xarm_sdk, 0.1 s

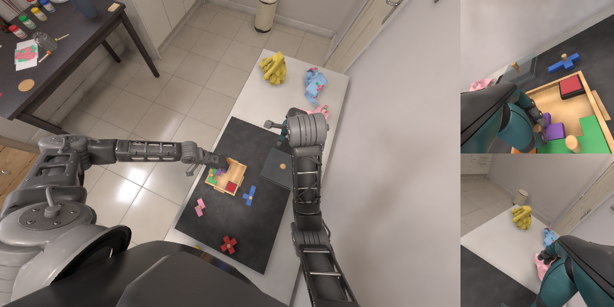R 527 -55 310, 0 0 -100, 100 0 0, 96, tips 15 -12 123, 21 106 124, 4 106 125, -13 107 122. L 344 140 48, 2 -5 -100, -37 93 -5, 7, tips 15 -35 124, 24 -56 126, 7 -57 126, -10 -42 59. Camera 207 21 824, 28 13 -95, 41 -91 0
right.set_servo_cartesian([527.3, -54.6, 310.5, -180.0, 0.0, 90.0])
right.set_gripper_position(850)
right.move_thumb(14.9, -12.0, 123.1)
right.move_index(21.1, 105.6, 124.2)
right.move_middle(3.9, 106.3, 125.3)
right.move_ring(-12.6, 106.7, 121.6)
left.set_servo_cartesian([344.1, 140.2, 47.9, -177.0, 0.1, -158.5])
left.set_gripper_position(62)
left.move_thumb(15.3, -34.6, 124.4)
left.move_index(23.7, -56.2, 125.6)
left.move_middle(6.5, -56.9, 125.7)
left.move_ring(-10.4, -42.1, 59.2)

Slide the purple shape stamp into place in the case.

right.set_servo_cartesian([527.2, -54.7, 310.6, -180.0, 0.0, 90.0])
left.set_servo_cartesian([344.1, 140.3, 47.9, -177.0, 0.2, -158.5])
left.set_gripper_position(83)
left.move_thumb(15.3, -32.5, 124.5)
left.move_index(23.7, -58.2, 125.6)
left.move_middle(6.6, -59.0, 125.7)
left.move_ring(-10.4, -42.1, 59.1)
